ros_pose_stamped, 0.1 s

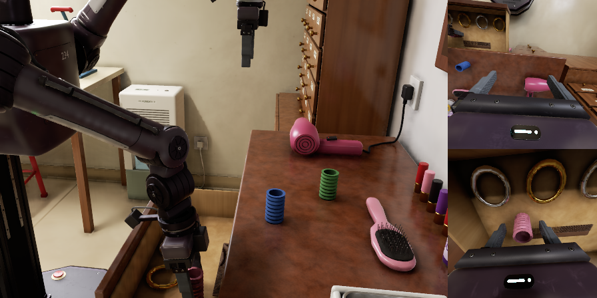R 491 -250 670, 17 0 -99, 0 100 0, 71. L 556 152 1032, 0 0 -100, 0 100 0, 110. Camera 623 -855 1195, -11 92 -38, 99 13 1
right_pose: {position: {x: 0.4911, y: -0.2503, z: 0.6699}, orientation: {x: -0.002, y: 0.996, z: 0.000, w: 0.086}}
right_gripper: {position: 0.0709}
left_pose: {position: {x: 0.5563, y: 0.1516, z: 1.0323}, orientation: {x: 0.000, y: -1.000, z: -0.001, w: 0.001}}
left_gripper: {position: 0.1100}

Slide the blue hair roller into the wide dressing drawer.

right_pose: {position: {x: 0.4912, y: -0.2511, z: 0.6823}, orientation: {x: -0.002, y: 0.996, z: 0.000, w: 0.087}}
left_pose: {position: {x: 0.5561, y: 0.1515, z: 1.0324}, orientation: {x: 0.000, y: -1.000, z: -0.001, w: 0.001}}
